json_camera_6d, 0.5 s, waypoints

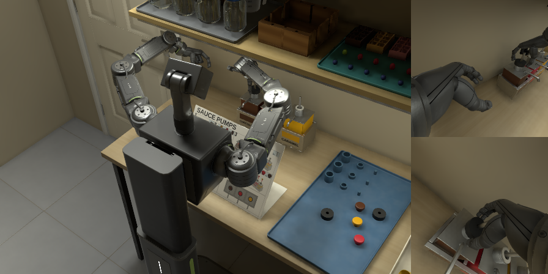R 215 -215 2025, 6 75 66, 60 -56 58, 54, tips 12 6 104, 20 73 106, 5 73 105, -8 34 55, -18 33 49. L -11 -315 2095, 44 89 11, -80 44 -42, 49, tips 13 -8 104, 20 -70 106, 5 -70 106, -8 -34 55, -18 -33 50. Base. Camera 1391, -6 -75 -66
{"right": {"position": [0.215, -0.215, 2.025], "rotation": [-0.801, -0.358, 0.481, 0.596, -0.558, 0.577], "gripper": 0.054, "thumb": [0.012, 0.006, 0.104], "index": [0.020, 0.073, 0.106], "middle": [0.005, 0.073, 0.105], "ring": [-0.008, 0.034, 0.055], "little": [-0.018, 0.033, 0.049]}, "left": {"position": [-0.011, -0.315, 2.095], "rotation": [0.418, -0.098, -0.903, -0.797, 0.439, -0.416], "gripper": 0.049, "thumb": [0.013, -0.008, 0.104], "index": [0.020, -0.070, 0.106], "middle": [0.005, -0.070, 0.106], "ring": [-0.008, -0.034, 0.055], "little": [-0.018, -0.033, 0.050]}, "base": [0.000, 0.000, 0.000]}

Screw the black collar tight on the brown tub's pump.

{"right": {"position": [0.215, -0.214, 2.024], "rotation": [-0.979, 0.174, -0.102, -0.191, -0.642, 0.743], "gripper": 0.054, "thumb": [0.012, 0.006, 0.104], "index": [0.020, 0.073, 0.106], "middle": [0.005, 0.073, 0.105], "ring": [-0.009, 0.034, 0.055], "little": [-0.018, 0.033, 0.050]}, "left": {"position": [-0.011, -0.315, 2.095], "rotation": [0.419, -0.097, -0.903, -0.796, 0.439, -0.416], "gripper": 0.049, "thumb": [0.013, -0.008, 0.105], "index": [0.020, -0.070, 0.106], "middle": [0.005, -0.070, 0.105], "ring": [-0.008, -0.034, 0.055], "little": [-0.018, -0.032, 0.050]}, "base": [0.000, 0.000, 0.000]}
